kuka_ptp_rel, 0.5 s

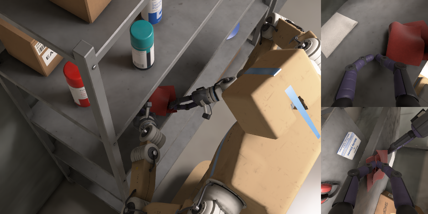R joints 42 40 -115 108 39 -30 48, 365 -96 967, 66 56 -50, 39 31 87, 0, tips 0 -3 147, 0 8 149. L joints 38 16 -72 88 -14 -44 131, 459 -7 971, 57 -46 -68, -75 -63 -21, 3, tips 0 10 146, 0 -9 147. Torso joints 689. Camera 8 523 2578, 23 -34 -91, -83 -56 0

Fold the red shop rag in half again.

R: GRIP(0.2)
L: PTP_REL {A1 -0.03, A2 -1.10, A3 -1.88, A4 1.05, A5 1.63, A6 -2.31, A7 0.17}
L: GRIP(3.7)
